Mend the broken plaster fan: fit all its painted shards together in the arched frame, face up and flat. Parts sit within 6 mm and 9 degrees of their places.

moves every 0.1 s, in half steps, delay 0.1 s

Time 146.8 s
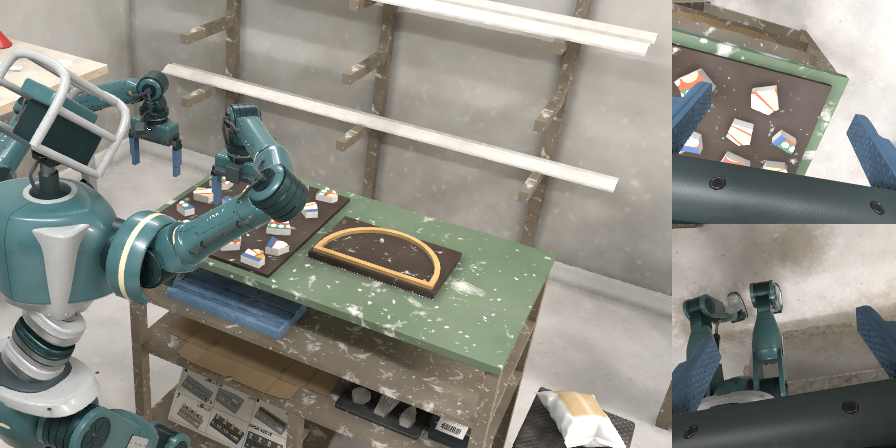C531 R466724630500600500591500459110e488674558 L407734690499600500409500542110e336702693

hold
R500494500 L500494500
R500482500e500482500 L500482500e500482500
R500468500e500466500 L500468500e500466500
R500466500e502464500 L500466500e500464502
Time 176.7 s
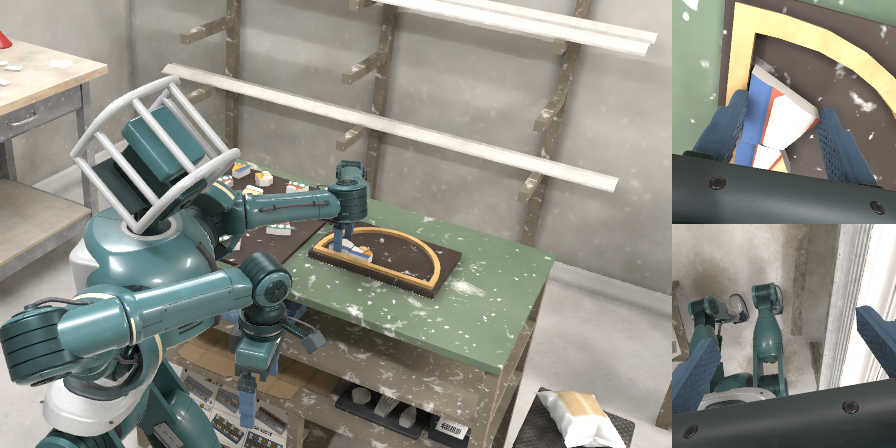C531 R487718473500600500478500403110e421668437 L529785698500600501545499589056e524712625

hold
L500500500
L500500500500498500514
L500500500500498500507
hold
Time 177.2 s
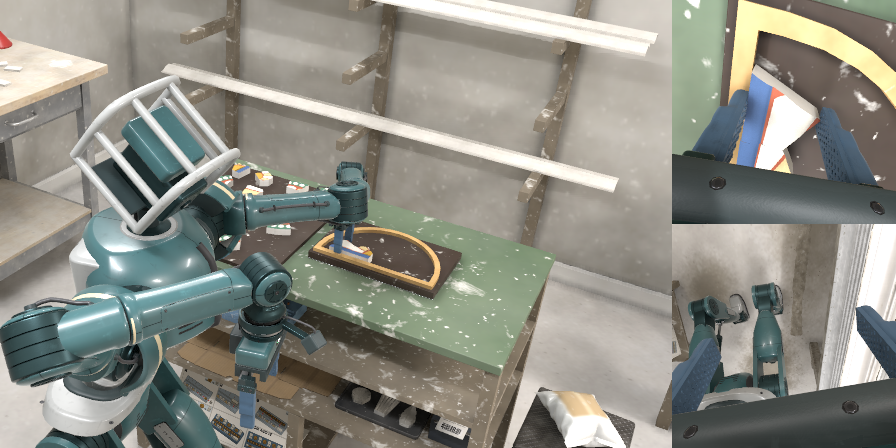C531 R487718473500600500478500403110e421668437 L529786697500600501545499589059e524712624

hold
L500496502
L496478501500502500500
L489460506500508500500
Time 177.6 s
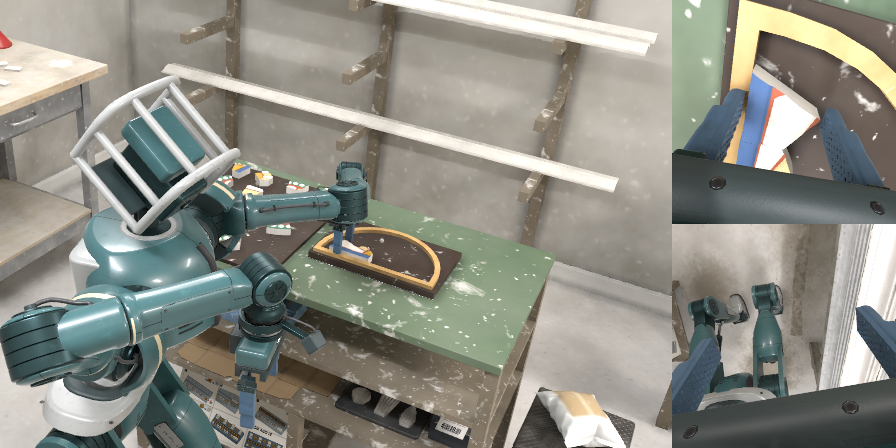C531 R487718473500600500478500403110e421668437 L529785697500600501545499589063e524712624

L465458527500526500500
L437466550500546500520
L414480565498560500500
L401492571500568500500
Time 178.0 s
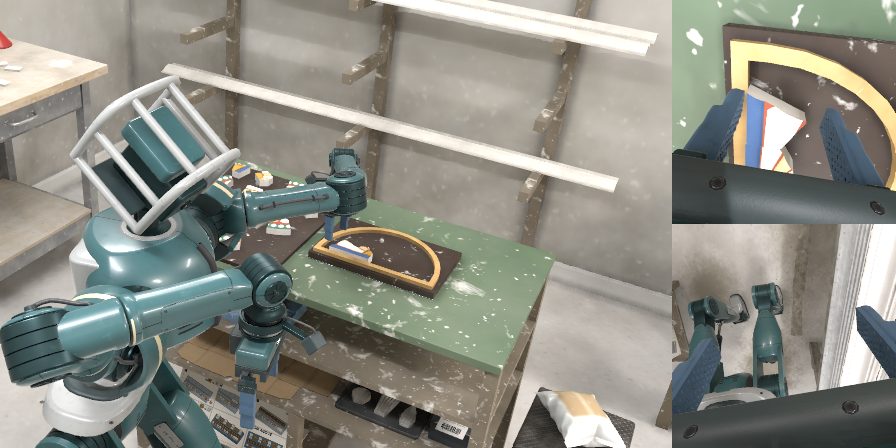C531 R487718472500600500478500403110e421668437 L522778703500600501560499580063e523708629

L395496574500572500500
L395498574500572500500
L394500576500572500500
L392500575502574500500
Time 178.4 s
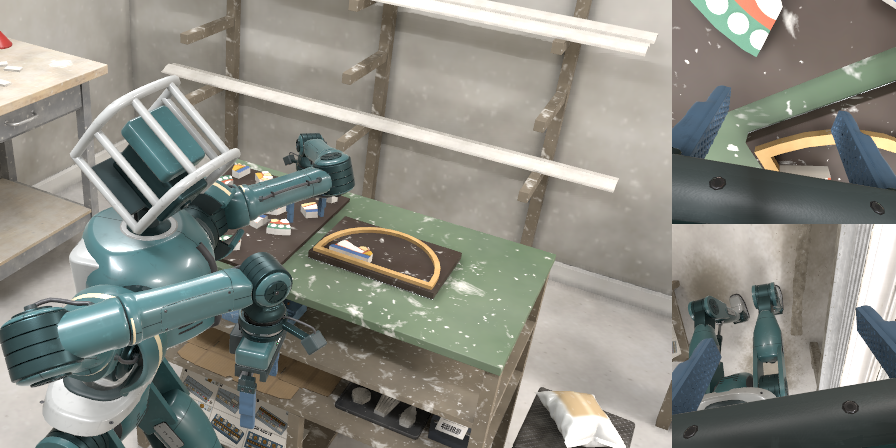C531 R487718473500600500478500403110e421668437 L498776720501600500594499534083e512705651

L394500576502574500500
L396502578502572500500
L398502580502572500500
L401500583502572500500
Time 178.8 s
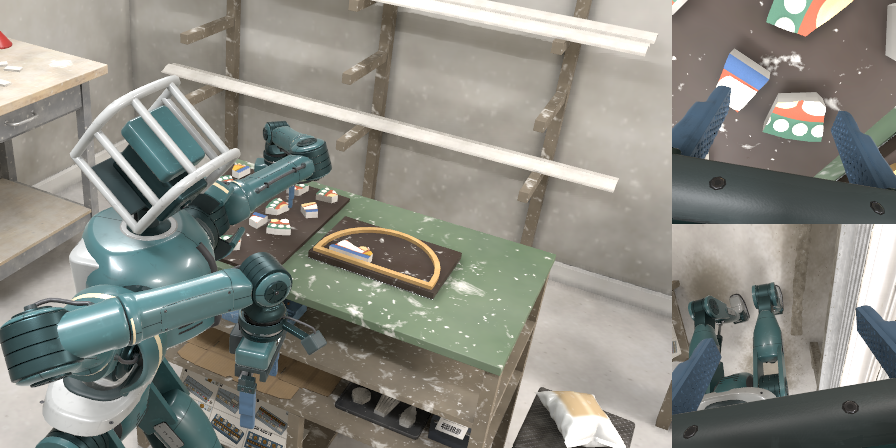C531 R487718473500600500478500403110e421668437 L478776734501600500599499488083e501706664

L406498578500570500500
L412500569500564500500
L433506550502548500500
L458512532502532498500
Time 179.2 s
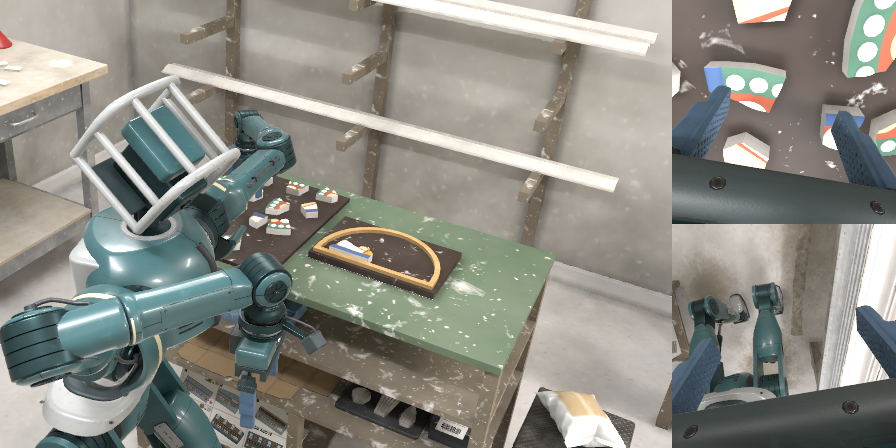C531 R487718473500600500478500403110e421668437 L457776750500600499581499441083e479711679

L483508515502516498500
hold
hold
hold
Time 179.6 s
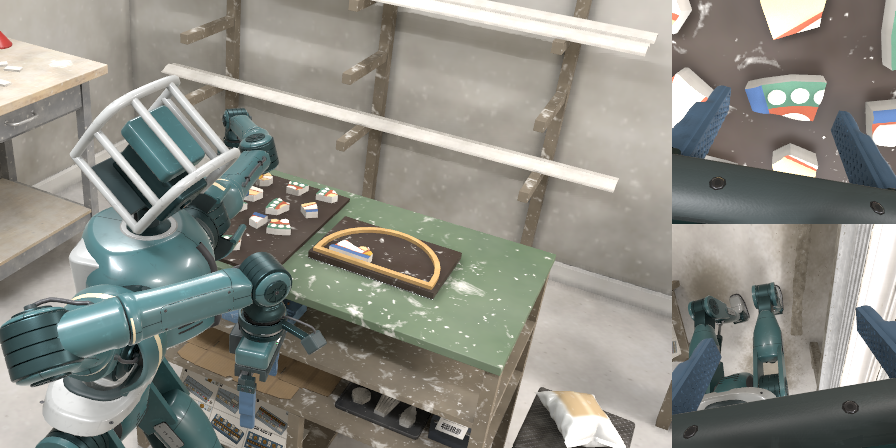C531 R487718473500600500478500403110e421668437 L451778754501600500571499430083e472714682

L500514500
L498528500
L498534500
L498532500
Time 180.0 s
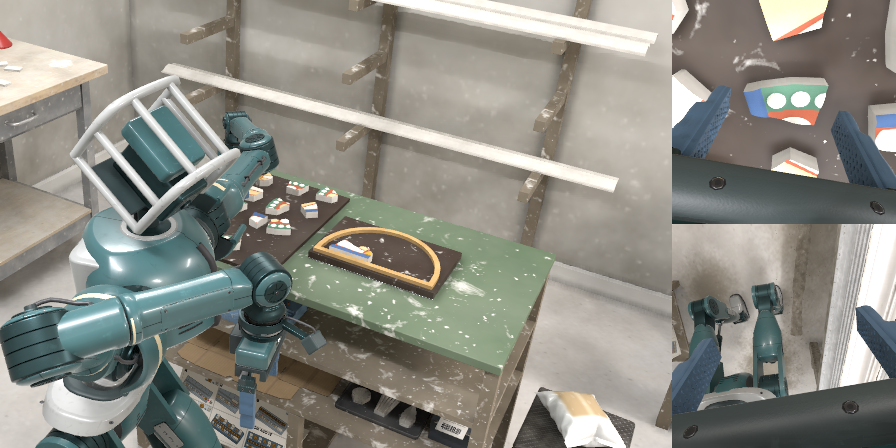C531 R487718473500600500478500403110e421668437 L451781754501600500571500430083e471714682

L498530500
L500528500
L502518500
hold
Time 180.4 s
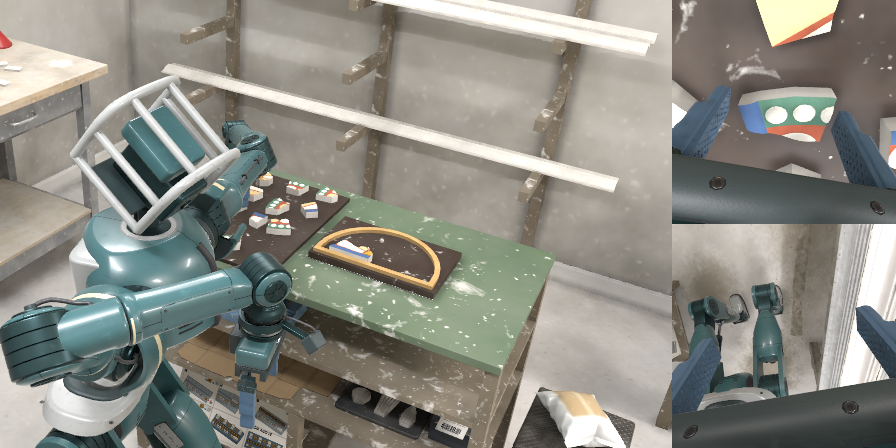C531 R487718473500600500478500403110e421668437 L451788754501600500571500430083e470716683

hold
L498498500500500500479
L498500500
hold
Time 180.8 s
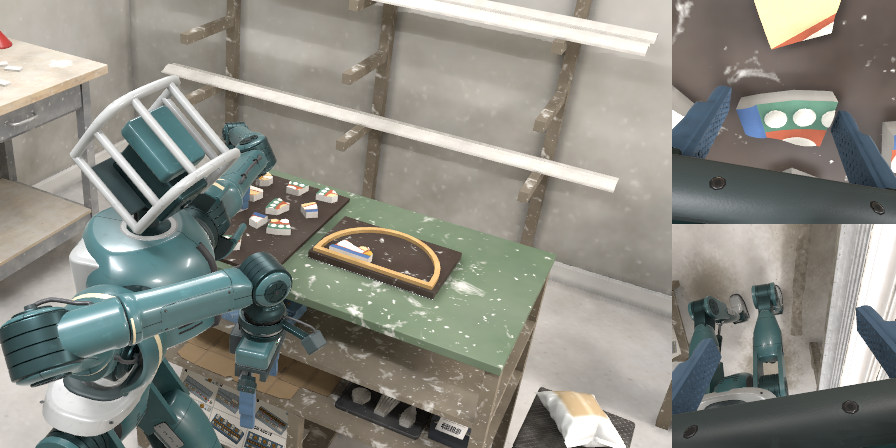C531 R487718473500600500478500403110e421668437 L451788754501600500571500430077e469716683

hold
hold
hold
L500478498
L505456497500498500500
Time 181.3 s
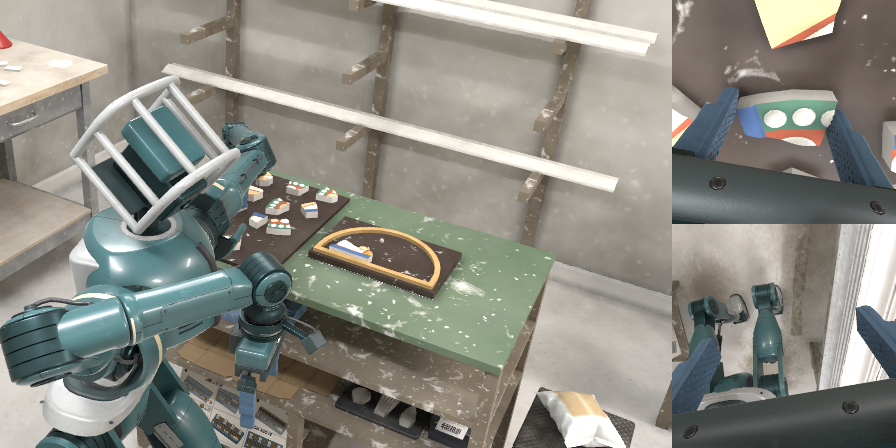C531 R487718473500600500478500403110e421668437 L451788754501600500571500430071e469716683

L520440489500490500500
L534440477500480500500
L559454459500466500500
L580476442498452502500
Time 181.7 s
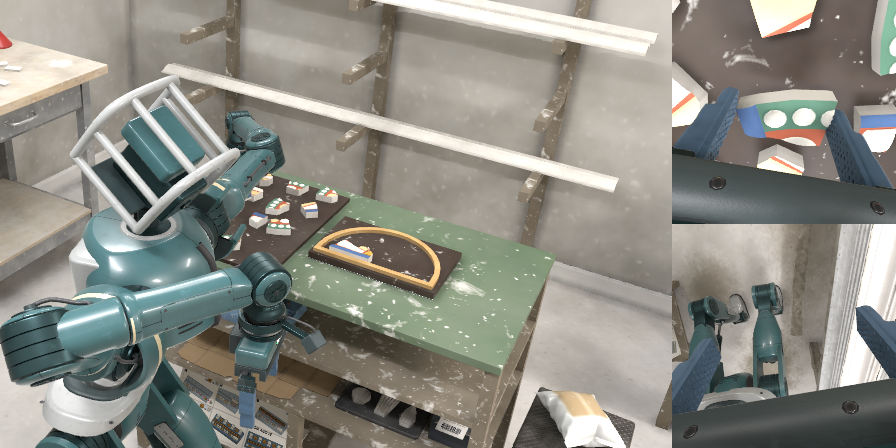C531 R487718473500600500478500403110e421668437 L455777751501600501576500435071e477712680

L597490431498444502500
L599498427498440500500
L601500426498440500500
L601500426498440500500
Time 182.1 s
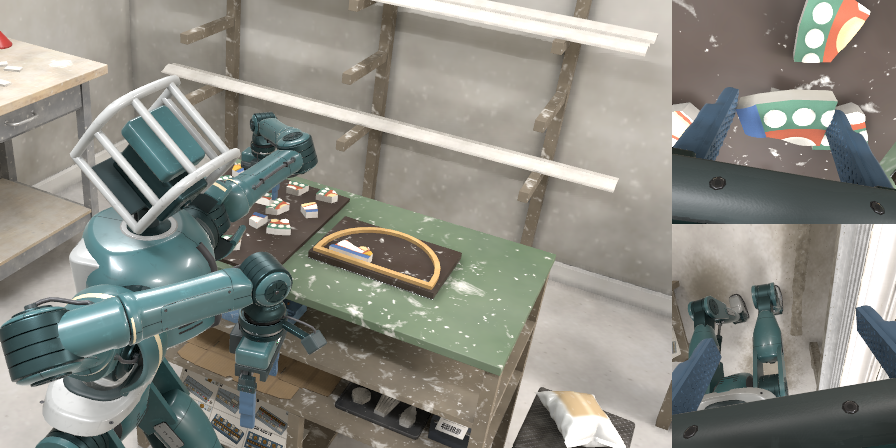C531 R487718473500600500478500403110e421668437 L474774738501600501595499469071e497705668

L601502426500440502500
L600502425500440500500
L600502425498440500500
L598502425498440500500
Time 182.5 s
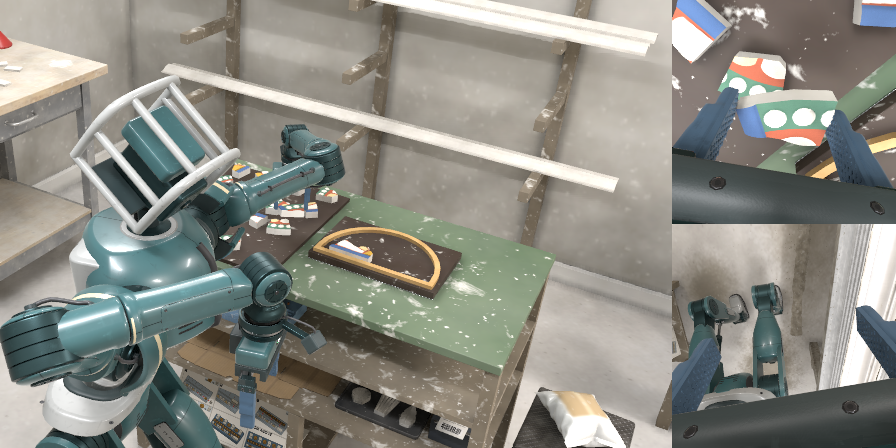C531 R487718473500600500478500403110e421668437 L495774723500600501599500513071e512703651

L593504428498444500500
L586504435500450500500
L565510452500462500500
L542516468498474500500
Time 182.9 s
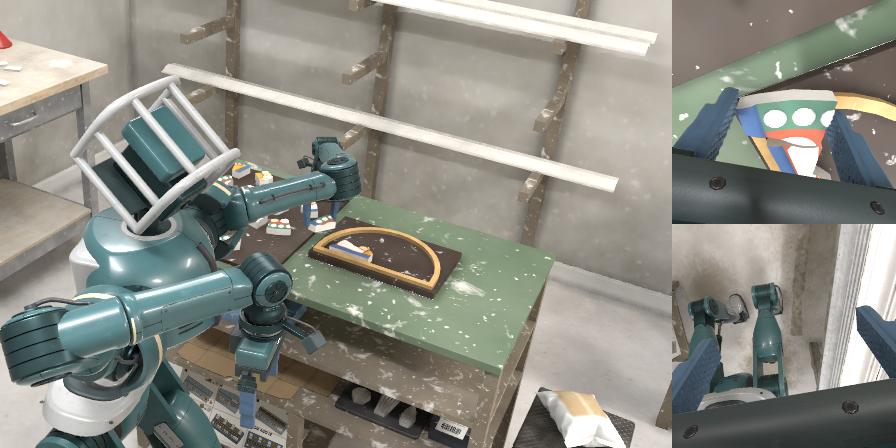C531 R487718473500600500478500403110e421668437 L517775706500600501584500555071e521705632

L518512487
L507504497500496500500
hold
hold
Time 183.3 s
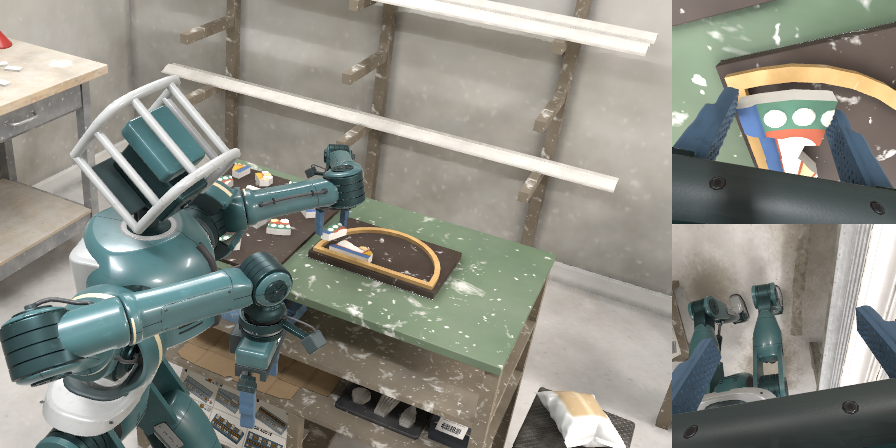C531 R487718473500600500478500403110e421668437 L521777704500600500579500562071e522706630

L498510502500502498500
L498520502
L502520500
L504514499
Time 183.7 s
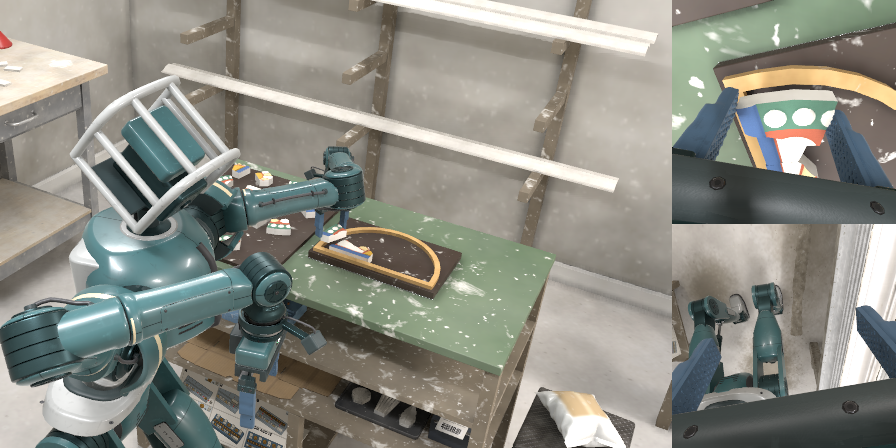C531 R487718473500600500478500403110e421668437 L521779704501600501579499561071e522707631

L507508495
L509504495
L507508497
L502516498
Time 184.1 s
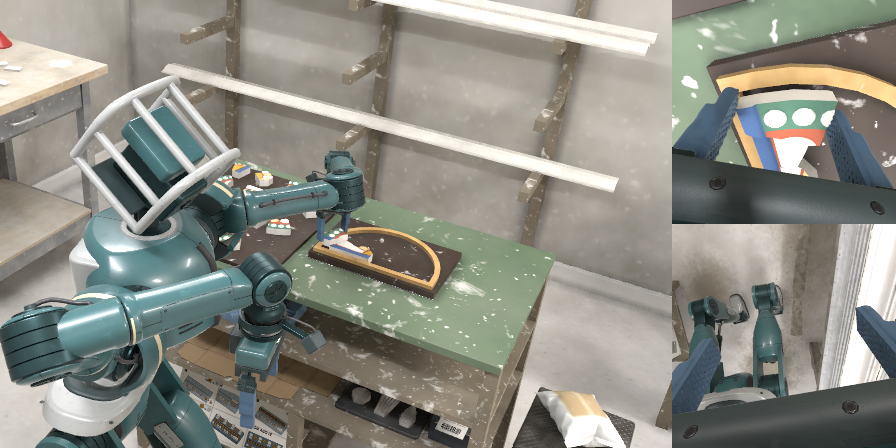C531 R487718473500600500478500403110e421668437 L522781703500600501579499561071e522708630

L498518500
L494516501
hold
L496502499
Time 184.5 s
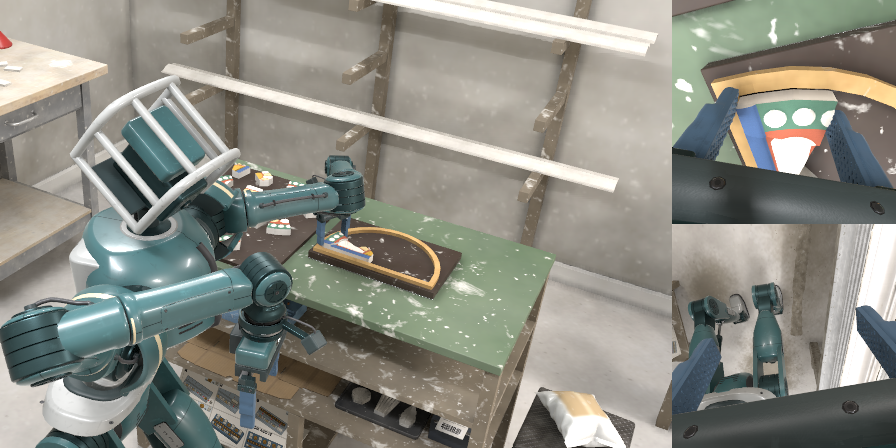C531 R487718473500600500478500403110e421668437 L522785703500600501579499561071e522710630

hold
hold
L500500500500500500514
L500500500500500502507
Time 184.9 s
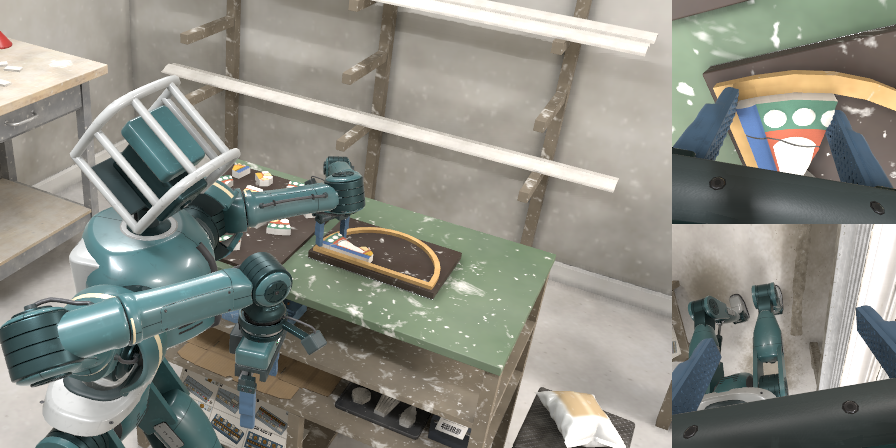C531 R487718473500600500478500403110e421668437 L521785703500600501579499561071e522710630

hold
L500500500500500500500
L500496500
L498478500
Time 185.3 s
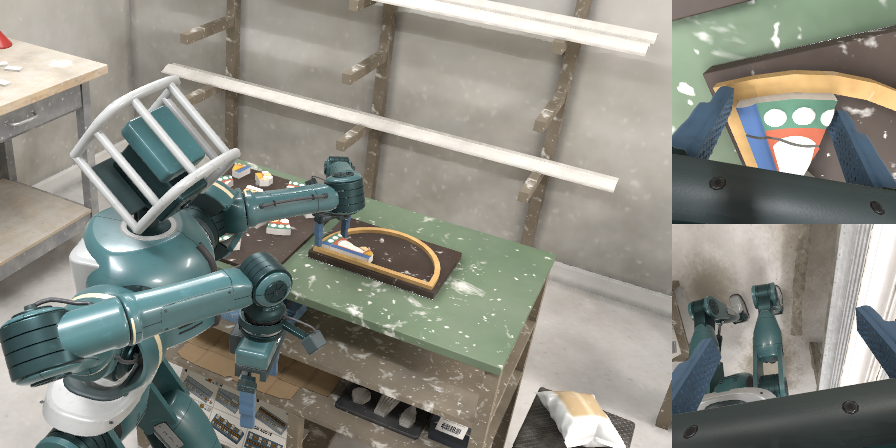C531 R487718473500600500478500403110e421668437 L521785703500600501579500561078e522710630

L490460500500494500500
L456460497500478500500
L418470495500462500480
L391484494500450500500
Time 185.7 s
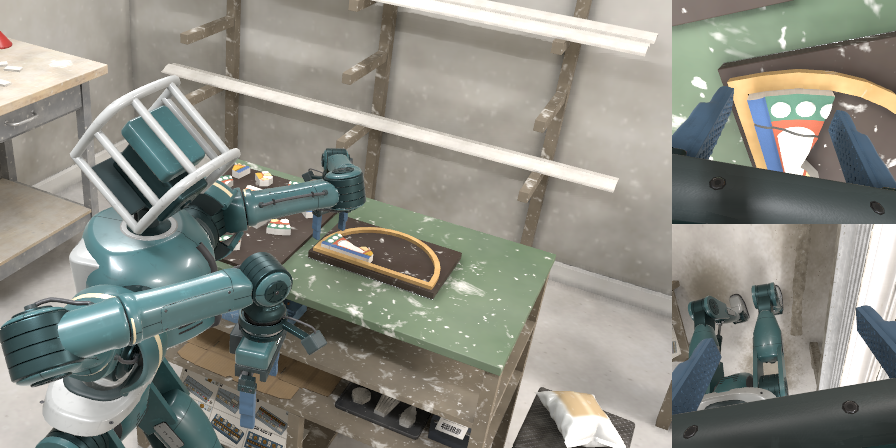C531 R487718473500600500478500403110e421668437 L518779703500600501575499566078e522706630

L379494494500444500500
L371498495500440500500e491502533
L369498495498440500500
L371498495498440502500
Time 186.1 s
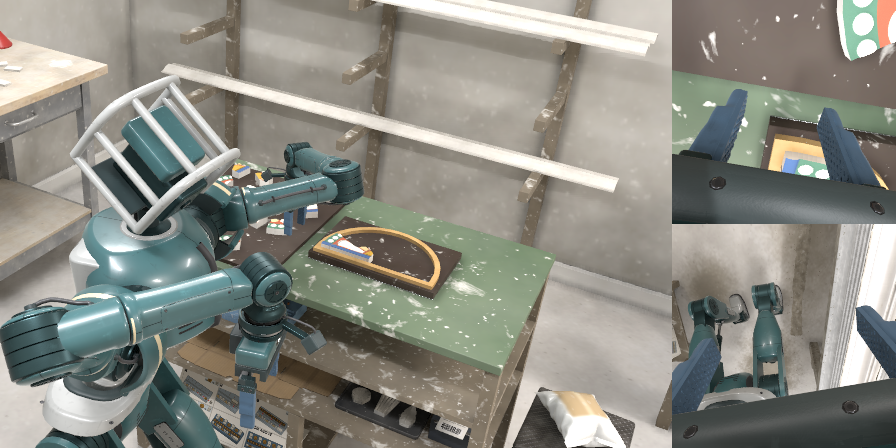C531 R487718473500600500478500403110e421668436 L489776701500600501538499592058e520704636

L371498493500442502500
L380500492500444502500
L390504492500448500500
L415510496500462500500
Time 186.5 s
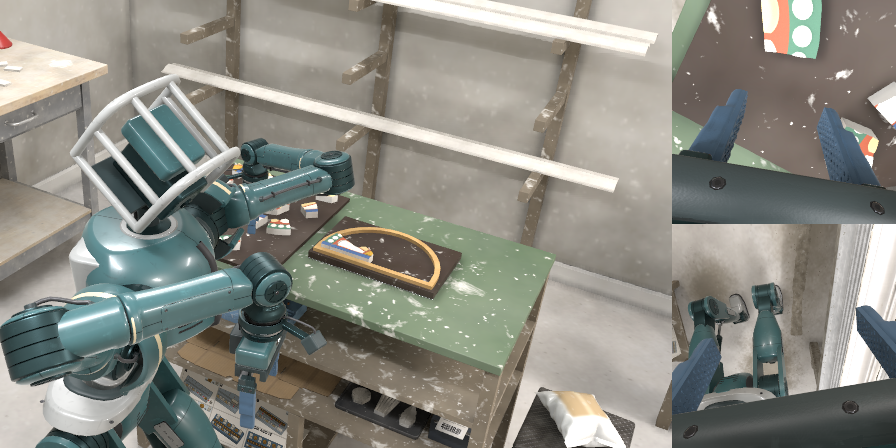C531 R487718473500600500478500403110e421668436 L466776700500600500501500600058e515705646

L446512497500476502500
L476508500500488502500
hold
L500500500
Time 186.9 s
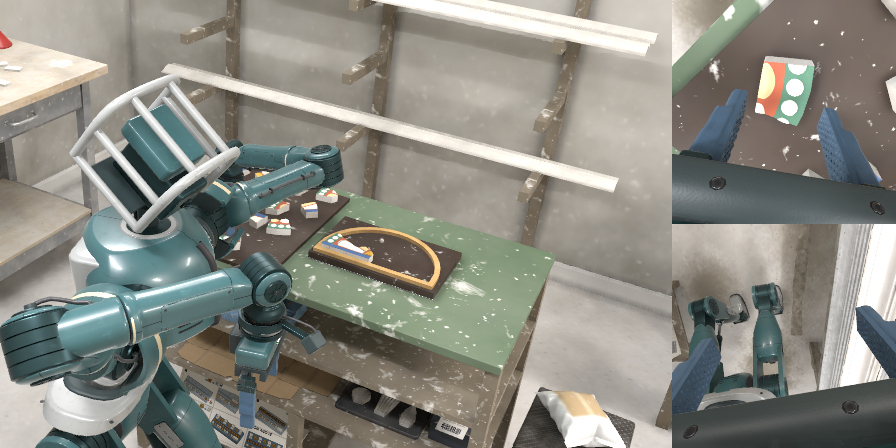C531 R487718473500600500478500403110e421668436 L453778699500600500480500598058e510706654

L500500500500500500500
L500502500
L502514500
L502528500
L502534500500502500500
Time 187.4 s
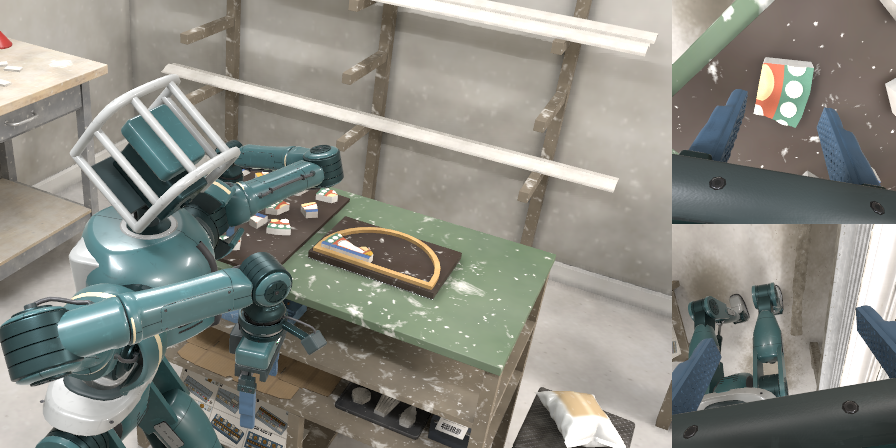C531 R487718473500600500478500403110e421668436 L453779699500600500480500598058e510706654

L500534500
L500530500
L500526502
L500516500
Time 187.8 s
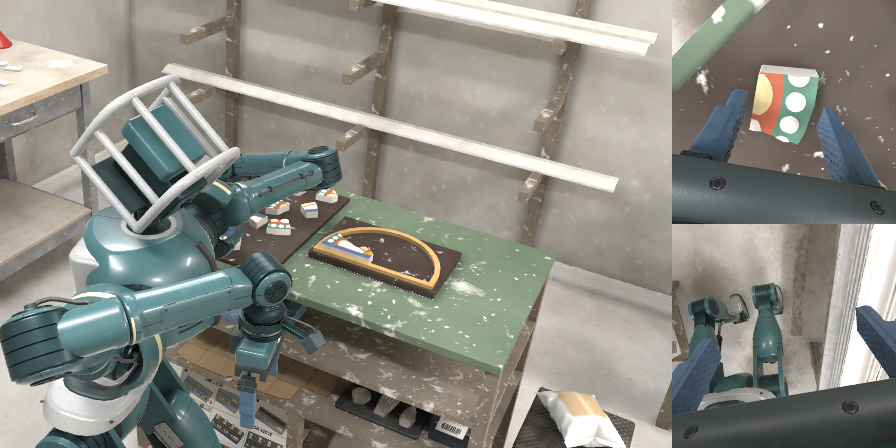C531 R487718473500600500478500403110e421668436 L453786699500600500481500598058e509707655

hold
hold
L500500500500500500479
hold
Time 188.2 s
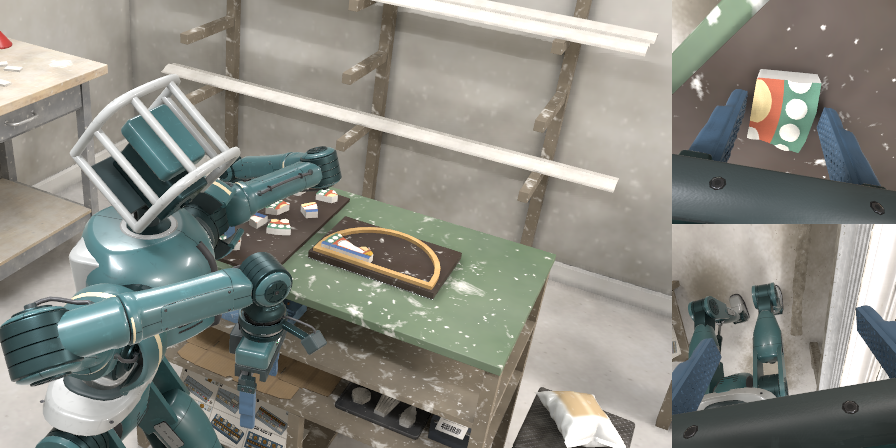C531 R487718473500600500478500403110e421668436 L453788699500600500481500598058e509708656

hold
hold
hold
hold
L502478500
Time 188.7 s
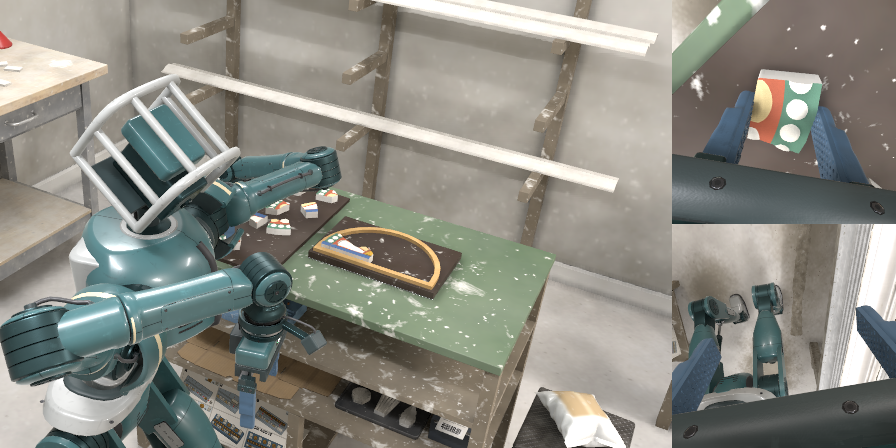C531 R487718473500600500478500403110e421668436 L453789699500600500481500598047e509708656

L506456501
L520444501500498500500
L540444503500494500500
L571456510500492500500
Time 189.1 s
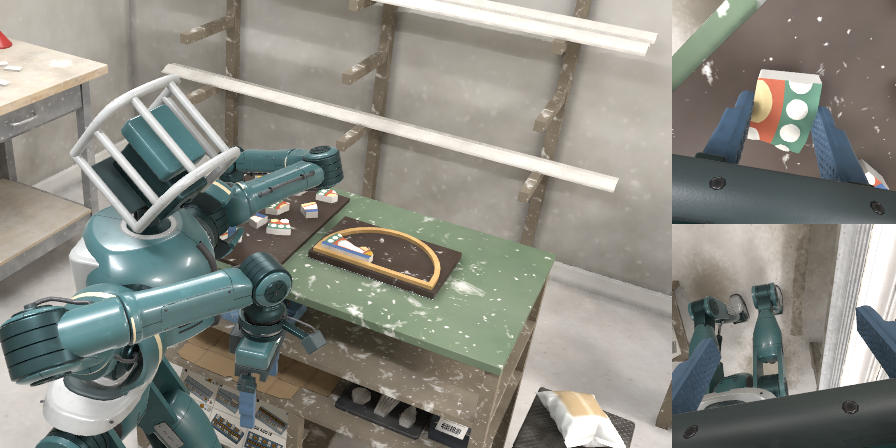C531 R487718473500600500478500403110e421668436 L455781699500600500480500598047e511706653

L599474516500490500500
L617490517500486500500
L623496516500486500500
L623498516500486498500
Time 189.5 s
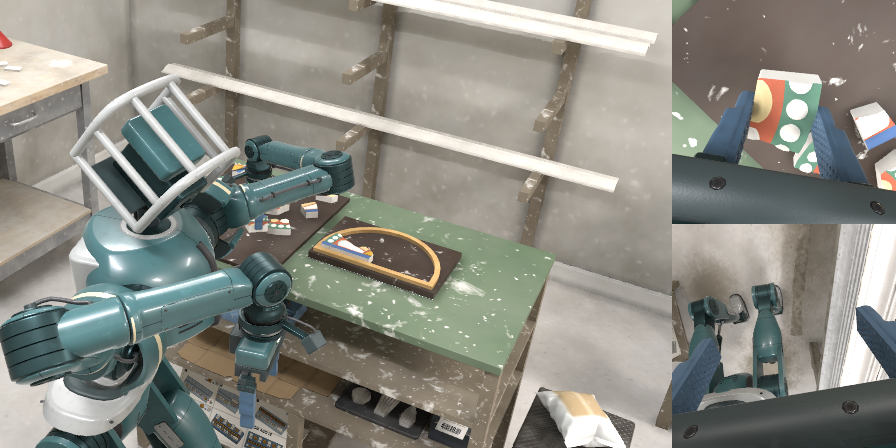C531 R487718473500600500478500403110e421668436 L474775702499600500473499596047e517704642

L621500518500486498500
L623502518500486500500
L623502518500486500500
L624502521500486498500
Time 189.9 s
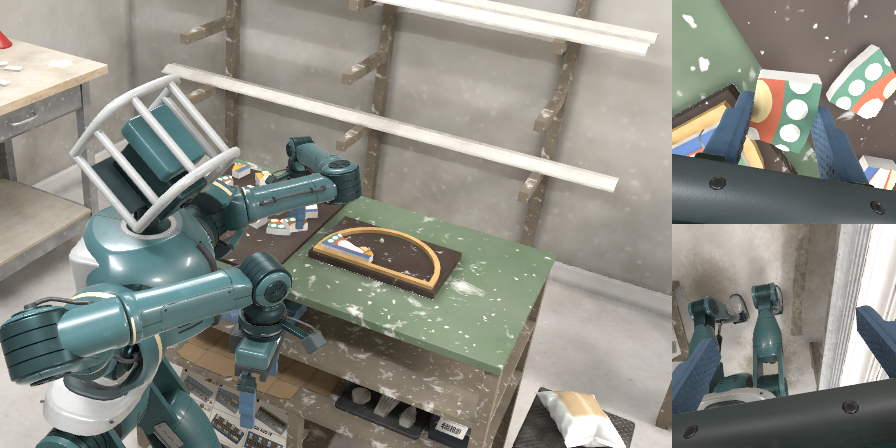C531 R487718473500600500478500403110e421668436 L500775706499600500463499593047e521706635

L622502520500486498500
L614502519500486498500
L603502517500488498500
L577508513500490498500
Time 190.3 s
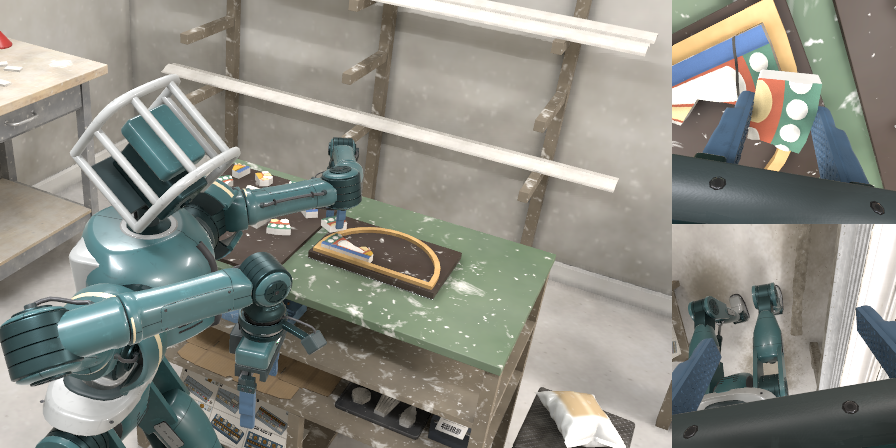C531 R487718473500600500478500403110e421668436 L526775710499600500454500589047e521710636

L549514508500494498500
L523510506
hold
hold
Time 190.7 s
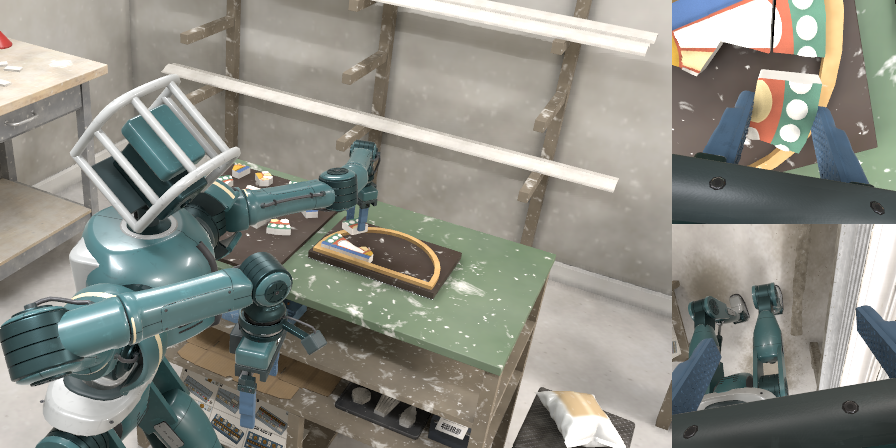C531 R487718473500600500478500403110e421668436 L538777712499600500450500587047e519713640

L498500500
L498502500
L496510499500498500500
L494520499
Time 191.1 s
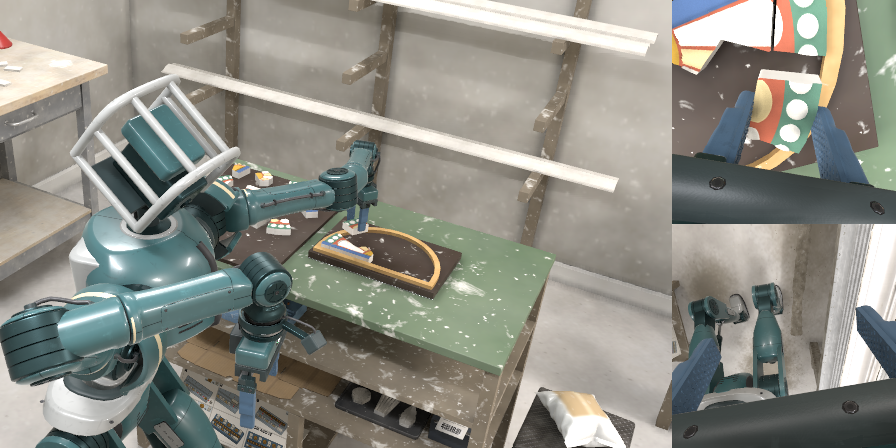C531 R487718473500600500478500403110e421668436 L538777712500600500450500586047e519713640

L494526499
L496526499
L496522499
L494520501
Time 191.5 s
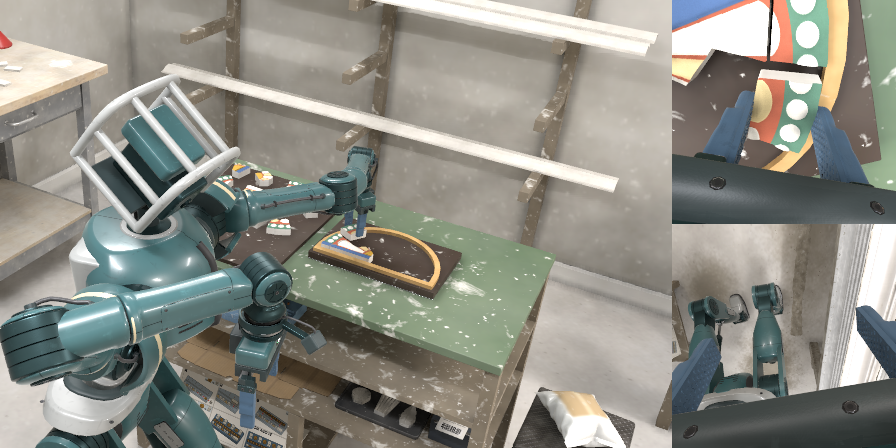C531 R487718473500600500478500403110e421668436 L537782712500600500449500586047e519715640

L492516501
L490510500
L494504501
hold
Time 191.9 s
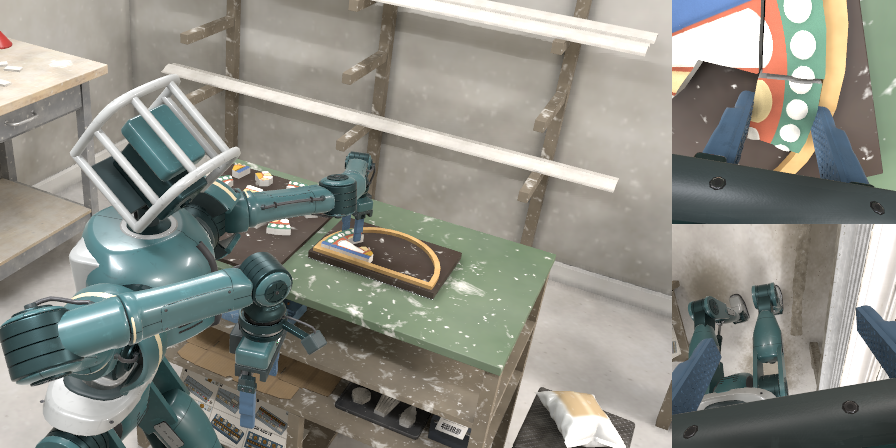C531 R487718473500600500478500403110e421668436 L535786712500600500449500586047e519717640

L500500500
hold
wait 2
L500500500500500500514
L500500500500500500507
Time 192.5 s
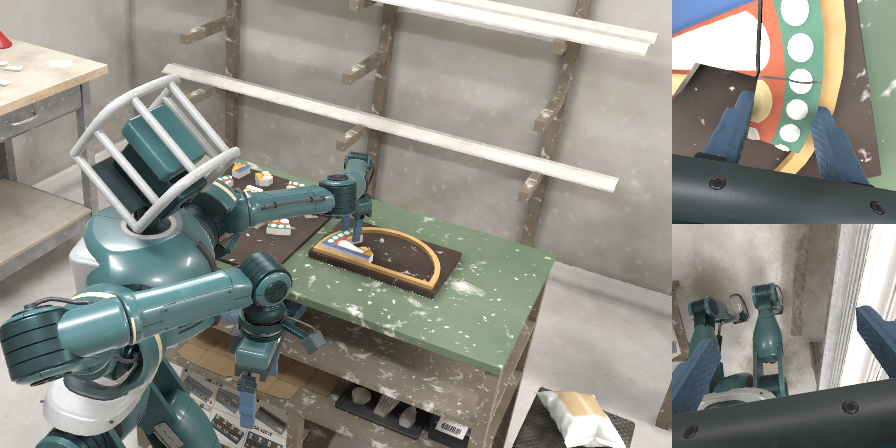C531 R487718473500600500478500403110e421668436 L535786712500600500449500586047e519717640

hold
hold
L498488500
L494468499500502500500
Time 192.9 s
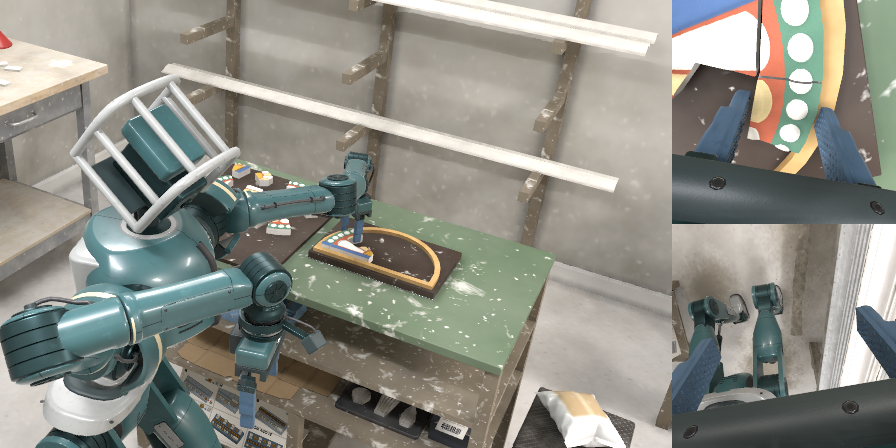C531 R487718473500600500478500403110e421668436 L535786712500600500449500586054e519717640

L470454495500510500500
L433458489500524500500
L400470481500536500489
L382482478500542500500
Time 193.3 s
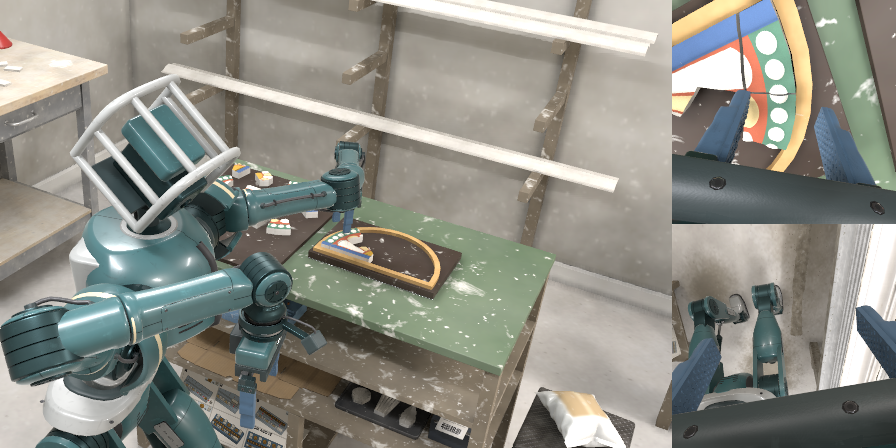C531 R487718473500600500478500403110e421668436 L525777710500600500459500591054e520711637

L374492477500544502500e502484488
L368498476500546502500
L366502474500548502500
L366502474500548502500
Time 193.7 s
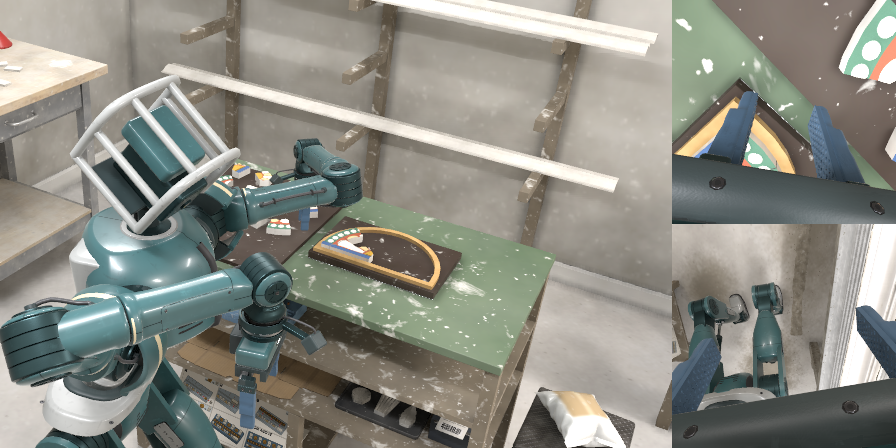C531 R487718473500600500478500403110e421668437 L498776705500600500491500600043e521707634

L368502476500546502500
L368500476500546500500
L370502475500548500500
L369504472500548502500
